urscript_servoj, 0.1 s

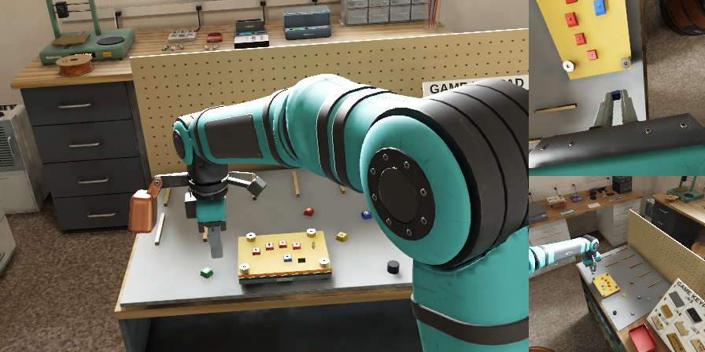R joints -5 13 100 0 67 -66, 764 59 813, 1 1 -100, -94 34 0, 15. Base. Camera -30 287 1412, 81 -34 -49, -42 -91 -6
servoj([-0.0806, 0.2262, 1.7396, 0.0080, 1.1657, -1.1433])
rq_move(221)
set_base([0.000, 0.000, 0.0000])

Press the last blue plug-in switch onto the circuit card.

servoj([-0.0098, 0.1860, 1.7916, 0.0068, 1.1575, -1.2072])
rq_move(234)
